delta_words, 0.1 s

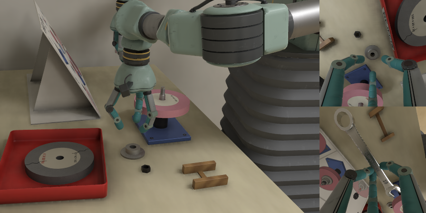R -91 369 1226, 0 100 1, 75 0 -66, 9, tips 0 -5 145, 24 12 146, -5 3 145. L -36 409 835, 0 100 0, -95 0 -32, 45, tips 0 32 146, 26 -15 145, -25 -14 146. Base. Camera 493, 3 40 92, 100 -6 0

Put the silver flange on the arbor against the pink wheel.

R right 0 open 6t500520486i470485482m527484476 L right 1 down 1 open 9t500503501i504497501m495497501 B500500500
